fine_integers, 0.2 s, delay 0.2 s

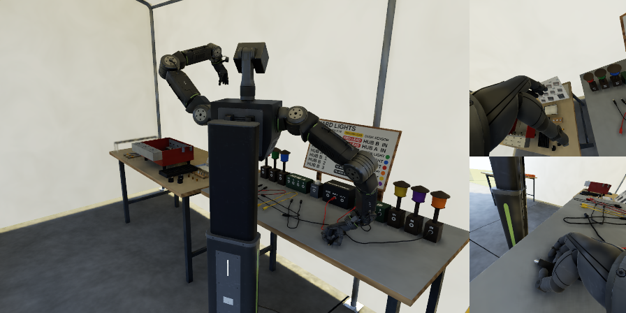R 61 -384 822, -51 19 -84, 35 94 0, 15, tips 14 20 91, 14 59 92, 5 37 62, -8 34 55, -18 33 50. L 479 305 1465, 0 0 -100, -100 0 0, 81, tips 13 10 103, 18 -89 104, 3 -90 105, -11 -90 102, -24 -88 86. Base. Camera -1211 -461 1570, 89 37 -28, 38 -92 0
6107,-38392,82171,-4553,-25294,-1362,1544,1448,2008,9075,1418,5916,9157,505,3708,6248,-830,3390,5540,-1794,3262,4988,47941,30460,146511,22214,-22202,-8,8060,1266,1036,10330,1775,-8905,10425,335,-8955,10524,-1056,-9011,10210,-2365,-8789,8573,0,0,0

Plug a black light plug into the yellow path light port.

6180,-38432,82057,-4553,-25297,-1360,724,1448,2508,9075,1525,5198,9168,506,3709,6258,-831,3391,5548,-1777,3258,4986,47947,30440,146513,22216,-22205,8,8060,1266,1036,10330,1775,-8905,10425,335,-8955,10525,-1056,-9011,10210,-2365,-8789,8573,6,0,6
